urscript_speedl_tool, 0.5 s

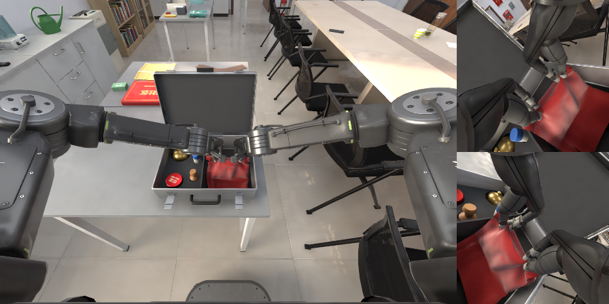R 43 520 406, 0 100 0, -37 0 93, 0, tips 13 31 106, 22 40 105, 7 42 107, -8 36 47, -18 35 43. L -40 519 408, 0 100 0, -38 0 -92, 1, tips 12 -29 105, 18 -43 106, 3 -42 105, -8 -36 47, -18 -35 43. Base. Head 0 50. Camera 1425, 0 77 64, 100 0 0

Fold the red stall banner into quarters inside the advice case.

speedl(in_tool([-0.031, 0.073, 0.053, 0.00, 0.00, 0.00]), a=5) # right
rq_move(255) # right
set_thumb([0.000, 0.000, 0.000]) # right
set_index([0.000, 0.000, 0.000]) # right
set_middle([0.000, 0.000, 0.000]) # right
set_ring([0.000, 0.000, 0.000]) # right
set_little([0.000, 0.000, 0.000]) # right
speedl(in_tool([-0.028, -0.072, 0.052, 0.00, 0.00, 0.00]), a=5) # left
rq_move(255) # left
set_thumb([0.000, 0.000, 0.000]) # left
set_index([0.000, 0.000, 0.000]) # left
set_middle([0.000, 0.000, 0.000]) # left
set_ring([0.000, 0.000, 0.000]) # left
set_little([0.000, 0.000, 0.000]) # left
set_base([0.000, 0.000, 0.000])
set_head([0.00, 0.00])
